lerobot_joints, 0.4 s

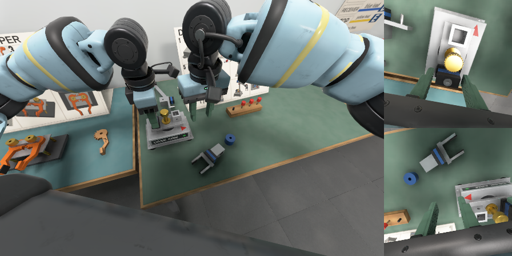R joints 132 6 -83 87 -82 98 50, 483 39 126, 0 0 -100, -52 85 0, 38. L joints 123 44 -78 114 94 -101 8, 471 189 95, 1 0 -100, -89 -46 -1, 52. Torso joints 306. Base. Head 11 52. Camera 219 15 398, 61 12 -79, 19 -98 0
{"right_j1.pos": 131.6, "right_j2.pos": 6.0, "right_j3.pos": -83.4, "right_j4.pos": 86.7, "right_j5.pos": -82.2, "right_j6.pos": 97.9, "right_j7.pos": 50.5, "right_grip.pos": 35, "left_j1.pos": 123.0, "left_j2.pos": 43.9, "left_j3.pos": -77.6, "left_j4.pos": 113.9, "left_j5.pos": 94.2, "left_j6.pos": -101.2, "left_j7.pos": 8.0, "left_grip.pos": 47, "t1.pos": 306.4, "forward.pos": 0.0, "left.pos": 0.0, "turn_left.pos": 0.0, "pan.pos": 11.1, "tilt.pos": 51.8}

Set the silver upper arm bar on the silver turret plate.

{"right_j1.pos": 131.6, "right_j2.pos": 6.0, "right_j3.pos": -83.4, "right_j4.pos": 86.8, "right_j5.pos": -82.3, "right_j6.pos": 97.9, "right_j7.pos": 50.5, "right_grip.pos": 35, "left_j1.pos": 129.1, "left_j2.pos": 45.7, "left_j3.pos": -79.3, "left_j4.pos": 115.5, "left_j5.pos": 94.0, "left_j6.pos": -103.1, "left_j7.pos": -2.9, "left_grip.pos": 47, "t1.pos": 306.5, "forward.pos": 0.0, "left.pos": 0.0, "turn_left.pos": 0.0, "pan.pos": 11.0, "tilt.pos": 51.8}
